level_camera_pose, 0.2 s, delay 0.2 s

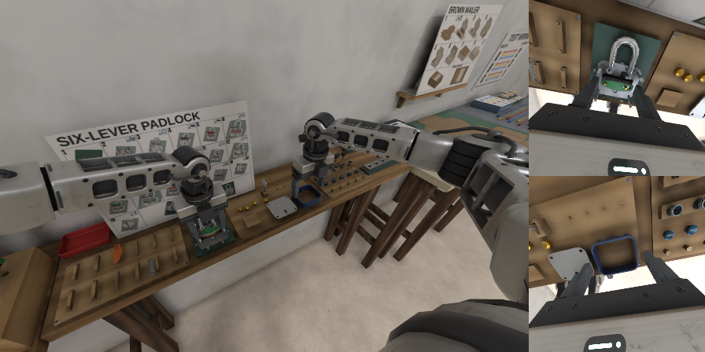R 139 433 460, 0 100 0, 88 0 47, 91. L -147 445 320, 0 100 0, 88 0 48, 61. Base. Camera 487, 0 64 77, 100 0 0
R535608365500600500588500547091 L463611330500600500588500548061 B500500500

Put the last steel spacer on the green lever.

L458604326500600501572500570061
